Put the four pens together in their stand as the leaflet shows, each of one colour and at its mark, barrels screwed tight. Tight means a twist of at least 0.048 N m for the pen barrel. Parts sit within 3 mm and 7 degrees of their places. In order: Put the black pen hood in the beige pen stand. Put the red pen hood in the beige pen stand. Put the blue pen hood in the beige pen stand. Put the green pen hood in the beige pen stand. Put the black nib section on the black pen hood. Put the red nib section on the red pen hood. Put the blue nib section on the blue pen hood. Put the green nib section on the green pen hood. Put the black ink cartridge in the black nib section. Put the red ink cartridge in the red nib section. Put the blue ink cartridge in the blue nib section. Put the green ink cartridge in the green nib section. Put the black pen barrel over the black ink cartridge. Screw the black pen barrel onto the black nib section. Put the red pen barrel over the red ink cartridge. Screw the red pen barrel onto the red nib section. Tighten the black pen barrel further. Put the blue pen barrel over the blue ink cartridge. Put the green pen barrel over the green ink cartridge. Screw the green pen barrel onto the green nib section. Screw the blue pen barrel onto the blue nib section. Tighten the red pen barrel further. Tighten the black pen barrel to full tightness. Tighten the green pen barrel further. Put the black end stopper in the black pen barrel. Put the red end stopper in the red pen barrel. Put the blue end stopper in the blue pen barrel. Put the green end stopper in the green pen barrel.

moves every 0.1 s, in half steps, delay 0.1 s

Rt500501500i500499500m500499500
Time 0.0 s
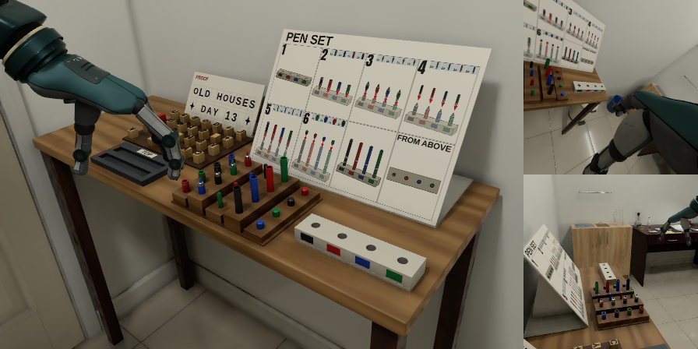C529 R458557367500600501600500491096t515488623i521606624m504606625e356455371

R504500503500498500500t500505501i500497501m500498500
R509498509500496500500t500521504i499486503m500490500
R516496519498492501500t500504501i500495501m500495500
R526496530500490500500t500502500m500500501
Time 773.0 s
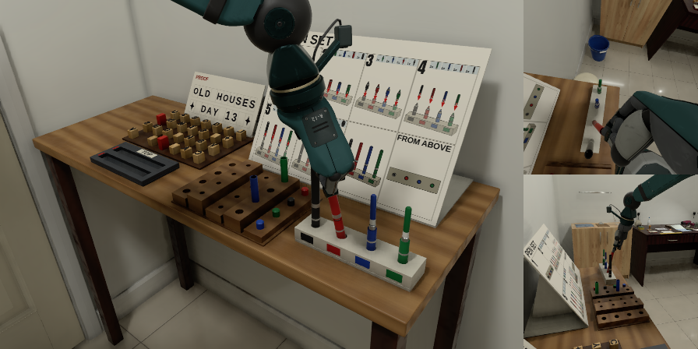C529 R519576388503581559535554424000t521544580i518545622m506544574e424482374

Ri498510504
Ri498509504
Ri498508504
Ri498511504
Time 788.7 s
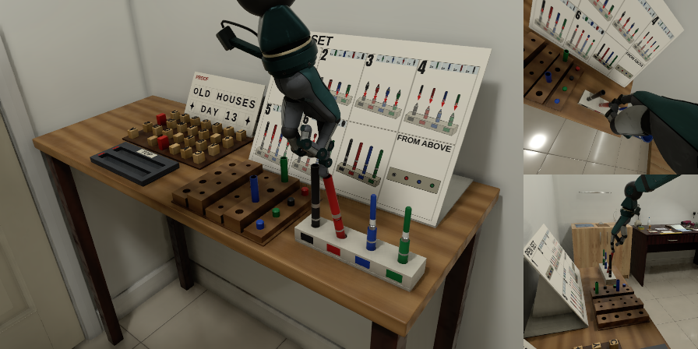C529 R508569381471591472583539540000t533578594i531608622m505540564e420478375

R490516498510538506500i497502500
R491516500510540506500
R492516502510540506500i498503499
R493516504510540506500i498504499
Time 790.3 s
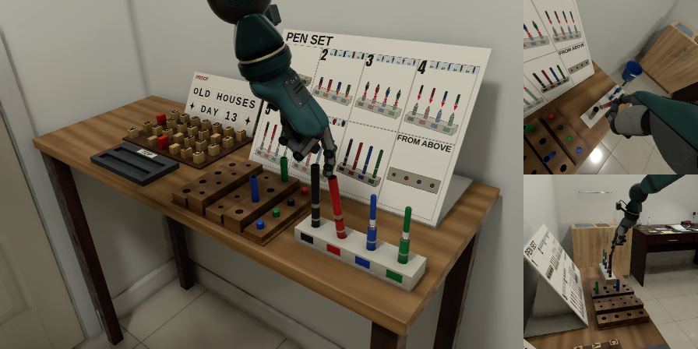C529 R506569394474589537579541455000t533578594i529610621m505540564e415474376

R503510521511540508500
R503510521511540508500i497501500
R505510520511540508500i497501500
R505510520511540508500
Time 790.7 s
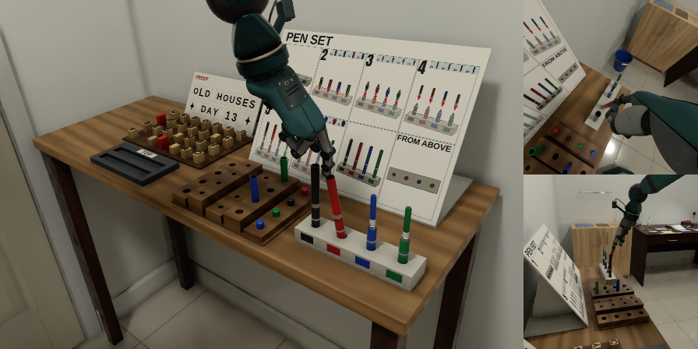C529 R507569397485585550564547439000t533578594i529608621m505540564e414474377

R506510522511540508500
R508510521511540508500i497505499
R509510518511540508500
R509510518510540506500
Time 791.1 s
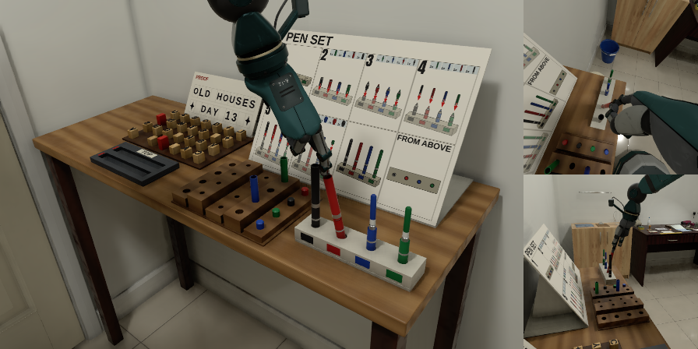C529 R510568400499581559545553428000t533578594i529606622m505540564e415474378

R509510518510540506500i497507498
R511510517510540506500
R511510514510540506500
R511510514512540505500
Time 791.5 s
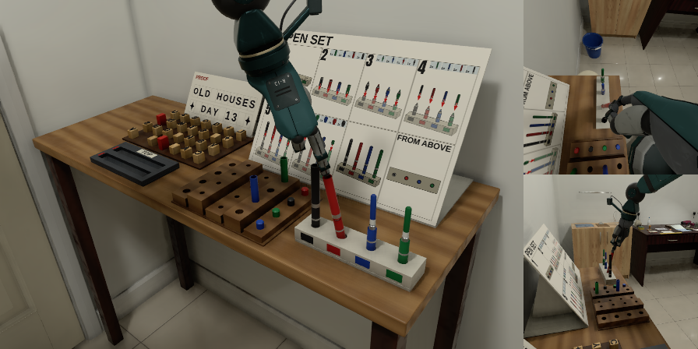C529 R513567401515576563524559423000t533578594i529605623m505540564e415475379

R512510516512540505500
R512510516512540505500
R511510514510540506500i497509496
R511510513510540506500i497510496
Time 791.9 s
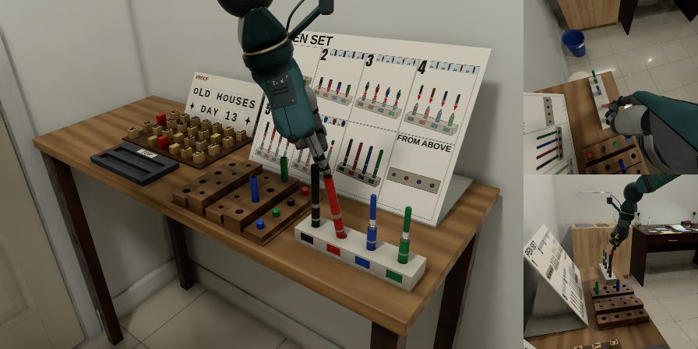C529 R517566402533571562499566425000t533578594i528604624m505540564e417476380

R512508512512540505500i497512495
R512508510511540504500i497514495
R513510509511540504500i498514494
R512510507511540504500i498515494
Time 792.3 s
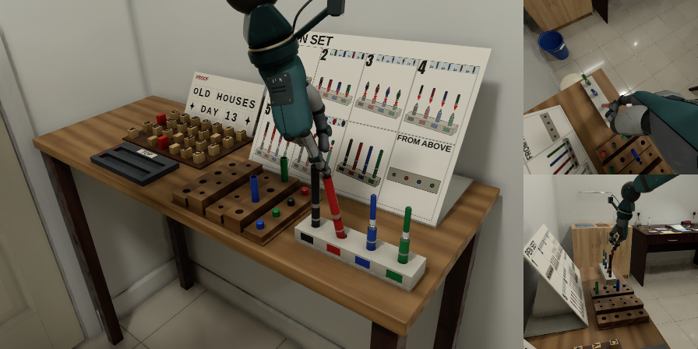C529 R520565402548568556478571433000t533578594i528606623m505540564e418477380

R512512505511540504500i498516493
R511512504511540504500
R512512503511542504500
R512512501511542504500i499516493
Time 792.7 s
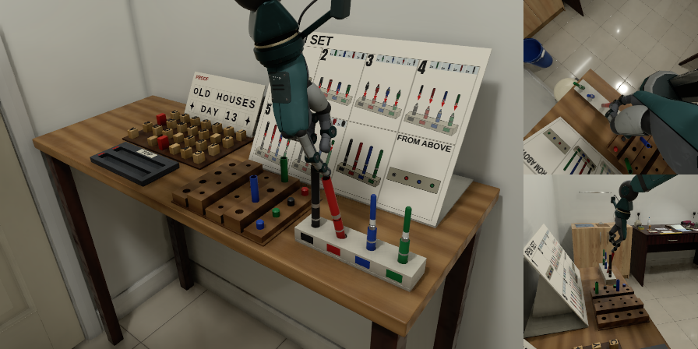C529 R523565400559565547462574444000t533578594i528607622m505540564e419478381

R509512500511540504500
R509512500510540502500i500517492
R511514499510538502500
R508514503507524501500i500515493
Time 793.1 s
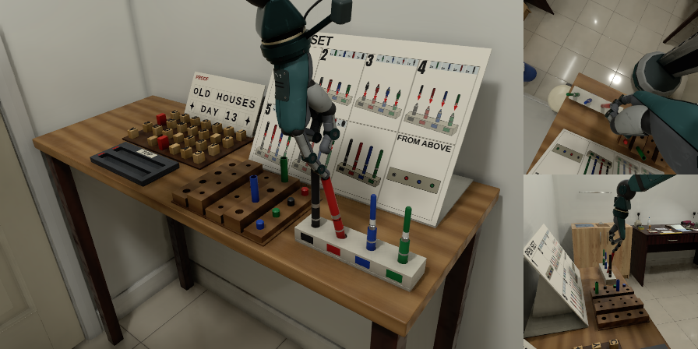C529 R525564398569564533448577463000t533578594i528610621m505540564e420479381

hold
Ri500512494
R503516510502502499500
hold
